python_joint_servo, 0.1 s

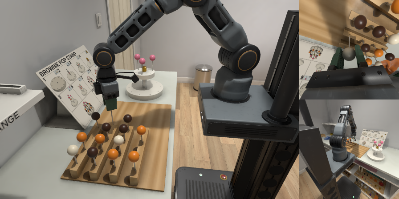R joints -20 37 92 0 50 167, 533 176 162, 1 0 -100, -55 84 0, 32. Torso joints 593. Base. Camera 295 760 539, 13 -85 -50, -99 -14 -1
arm.servo_j([-0.356, 0.649, 1.602, -0.001, 0.880, 2.917])
arm.gripper.move(0.032)
torso.move(0.593)
base.move(0.000, 0.000, 0.000)

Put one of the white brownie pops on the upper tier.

arm.servo_j([-0.304, 0.537, 1.637, -0.001, 0.958, 2.917])
arm.gripper.move(0.029)
